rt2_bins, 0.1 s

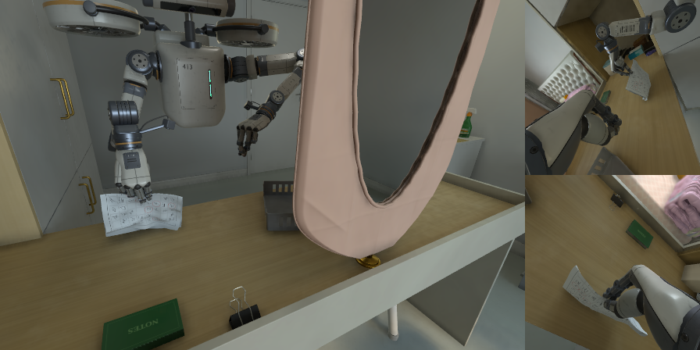R 401 -236 134, -42 0 -91, 91 -1 -42, 0, tips 16 38 125, 25 50 126, 8 50 127, -10 43 56, -22 42 51. L 350 76 210, 13 -27 -96, -43 85 -30, 0, tips 14 -40 123, 23 -47 125, 6 -49 124, -10 -42 60, -21 -40 54. Camera 1089 -229 438, -83 43 -36, 45 89 2

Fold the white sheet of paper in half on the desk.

0 137 128 123 127 134 126 255 128 128 128 128 128 128 128 128 128 128 128 128 128 128 128 128 128 128 128 128 128 254 128 128 128 128 128 128 128 128 128 128 128 128 128 128 128
